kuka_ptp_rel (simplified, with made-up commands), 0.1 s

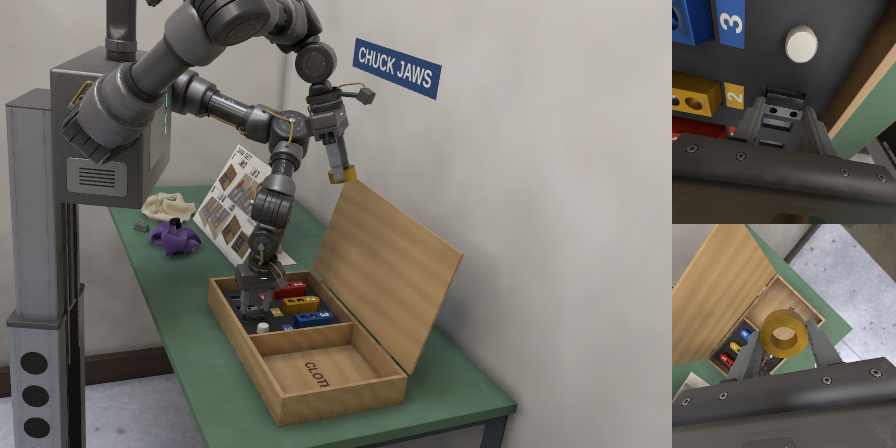R joints 140 29 -117 115 -73 19 4, 521 -237 508, 33 -8 -94, -23 -97 0, 53. L joints 80 -13 -122 87 -70 -2 -57, 376 2 70, -7 19 -98, -93 -36 -1, 45. Torso joints 923. Base. Camera 389 -1510 880, 10 93 -35, 99 -6 12

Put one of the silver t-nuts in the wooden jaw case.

R: GRIP(42.7)
L: PTP_REL {A1 -0.28, A2 -0.07, A3 -0.22, A4 -0.40, A5 0.18, A6 -0.11, A7 -0.25}
L: GRIP(35.7)
